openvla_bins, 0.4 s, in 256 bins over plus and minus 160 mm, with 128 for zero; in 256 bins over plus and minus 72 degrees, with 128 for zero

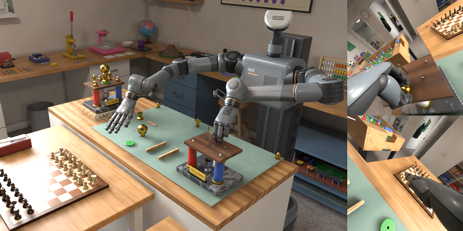R -220 57 1533, -2 91 41, -54 33 -78, 29, tips 59 103 74, 33 143 96, 6 153 101, -22 144 97. L 192 93 1338, -4 92 38, 47 -32 82, 18, tips 17 -27 124, 25 -61 125, 6 -62 124, -13 -40 64. Base. Camera 799, 2 -91 -40

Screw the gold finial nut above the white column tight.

128 128 128 128 128 128 75 128 128 128 128 128 128 128 128 128 128 128 128 128 128 128 126 197 159 7 129 125 127 128 129 127 128 129 127 128 128 124 128 128 128
